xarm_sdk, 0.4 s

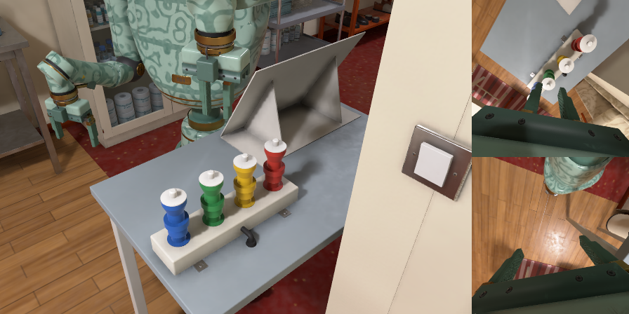R 332 -250 34, 0 0 -100, 0 100 0, 110. L 457 241 290, 1 -1 -100, 3 100 -1, 32. Base. Camera 1072 511 675, -75 -28 -60, -35 94 -1
right.set_servo_cartesian([331.8, -250.1, 33.5, 180.0, 0.0, 180.0])
right.set_gripper_position(850)
left.set_servo_cartesian([457.4, 241.4, 289.7, -179.7, 0.4, 178.5])
left.set_gripper_position(246)
base.move(0.0, 0.0, 0.0)

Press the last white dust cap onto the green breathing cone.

left.set_servo_cartesian([454.3, 242.1, 291.5, -179.7, 0.1, 178.6])
